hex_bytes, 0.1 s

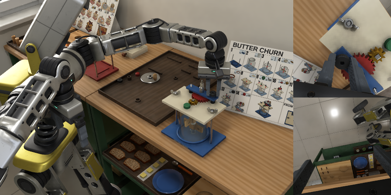R -260 638 747, 0 100 0, -71 0 70, 110. L 193 756 1072, 0 100 0, -98 -1 21, 24. Base. Camera 970, -4 58 81, 100 7 0

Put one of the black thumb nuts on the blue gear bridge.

8008008008008008000008028027F78007FEA43D55800800800
